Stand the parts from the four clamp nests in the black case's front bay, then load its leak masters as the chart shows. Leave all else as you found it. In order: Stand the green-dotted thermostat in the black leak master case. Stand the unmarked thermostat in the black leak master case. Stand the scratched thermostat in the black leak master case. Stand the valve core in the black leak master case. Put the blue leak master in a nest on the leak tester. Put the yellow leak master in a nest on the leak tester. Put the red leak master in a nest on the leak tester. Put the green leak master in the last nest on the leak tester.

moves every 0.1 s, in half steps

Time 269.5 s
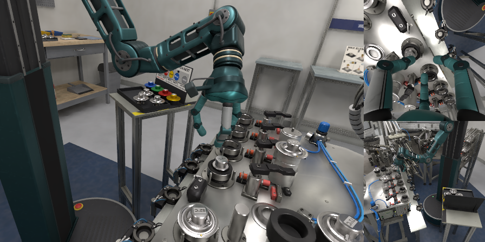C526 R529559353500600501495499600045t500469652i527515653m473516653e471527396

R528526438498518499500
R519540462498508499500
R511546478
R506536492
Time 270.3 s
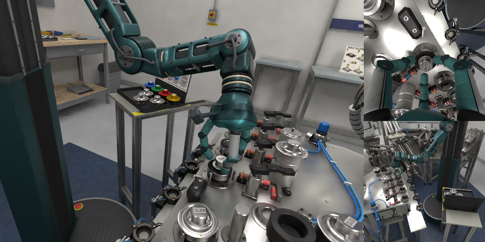C526 R533569346500600500501500600045t500469652i527515653m473516653e475524391

hold
R501500503t500502500i497498500m503499500
Rt500508500i492496500m507496500
R499500502t500511500i489494500m510494500
Rt500511500i494496500m510494500
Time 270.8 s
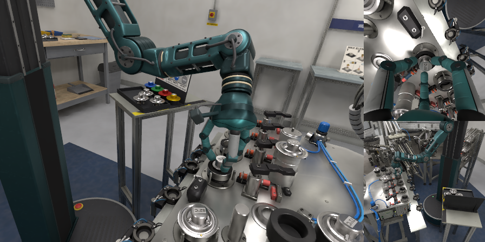C526 R533569346500600500501500600032t500476652i521512653m479512653e474524392

Rt500503499i494497498m506497498
Rt500507497i488493494m511494494
R500496500t500511494i483490490m516491490
R499490502t500509496i487492493m512493494
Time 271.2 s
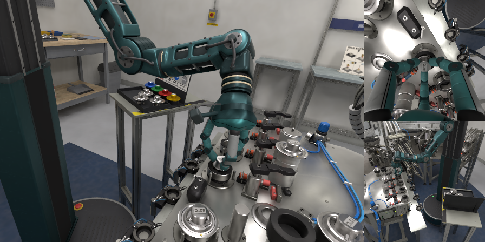C526 R533569346500600500501500600024t500479652i517510652m482510652e474524392

R501472503i488493494
R500458504m512493494
R495448515500496500500t500509496i487492494
R485450531500488500500
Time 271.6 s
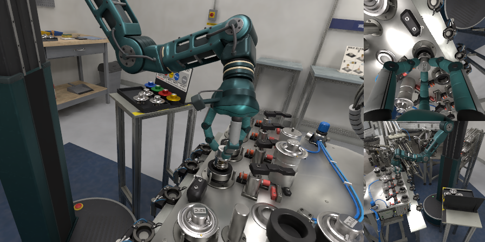C526 R533561348500600500500500600024t500480652i517510652m482510652e475524392

R474466557500478500500t500511495i485491492m515491492
R467488580500468500500t500512494i483490490m516490491
R460500590499464502500t500513494m517490490
R459502589501464503500i483490490
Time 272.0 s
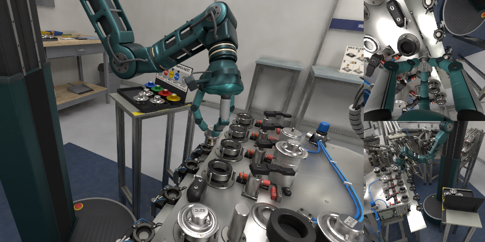C526 R526556363500600499479501598023t500480651i517510652m483510652e467530400

R459502587502464501500
R459502587502462501500
R459502589502462501500
R457502592502464501500
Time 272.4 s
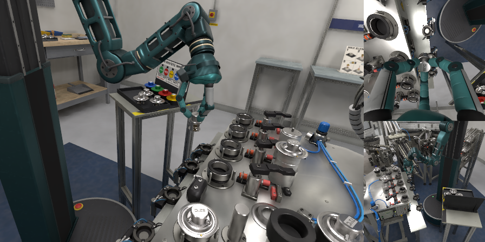C526 R517557382500600499453501588023t500480651i517510652m483510652e455537408

R457504597502466501500
R454506602502464501500
R454504602502464501500
R455502600502466501500
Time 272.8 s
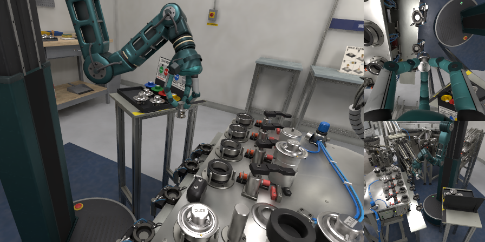C526 R507557403501600499431501573023t500480651i517510652m483510652e442540414

R456504599502466501500
R456506599502468501500
R456506599502472501500
R455504600502472501500
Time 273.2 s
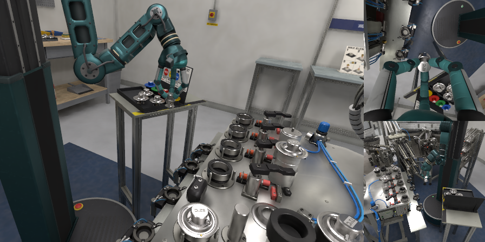C526 R497558424501600499416501554023t500480651i517510652m483510652e433541416

R455504600502472501500
R457504601502472501500
R456504599502474501500
R457504597502476501500
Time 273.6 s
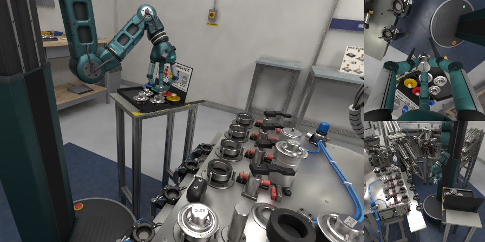C526 R487559445501600499407501536023t500480651i517510652m483510652e431541417

R457504597504478502500
R458506600504480502500
R458508600501480503500
R458508600501480503500
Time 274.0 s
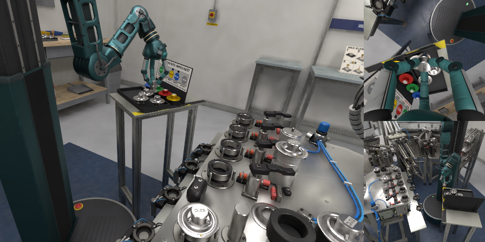C526 R478560466501600499402501520023t500480651i517510652m483510652e433540423

R455506600502480501500i484490491m516489491
R452502601502482501500
R455504600502482501500i484490491m516489491
R460508599502482501500i484489491m516489491
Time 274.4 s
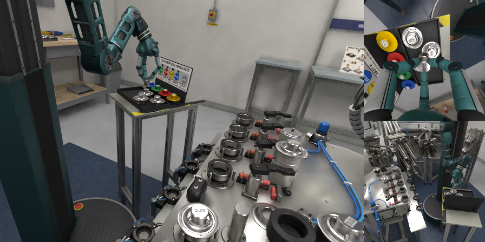C526 R468561487501600499400501506023t500480651i517510652m483510652e434538434

R460510599502484501500i484489491m516489491
R460510596502484501500i484489491m516489491
R464520587502486501500i484489491m516489491
R471536573502490501500i484489491m516489491
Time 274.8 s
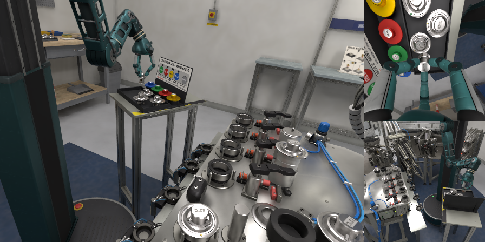C526 R459565507500600499400500494023t500480651i517510652m483510652e433534447

R481552548i484489491m516489491
R489562528i485489491m516489491
R495562511i485489491m516489491
R499556502i485489491m516489491
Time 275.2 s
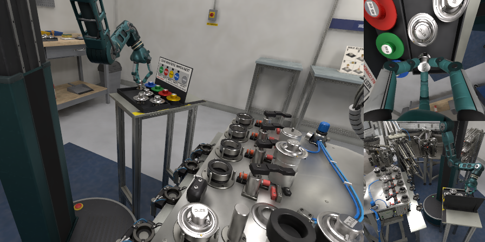C526 R456577514500600499400500492023t500480651i517510652m483510652e432533449

R500538500i485489492m516489491
R500518500i485489492m516489491
R499506502i485489492m516489491
Ri485489491m516489491
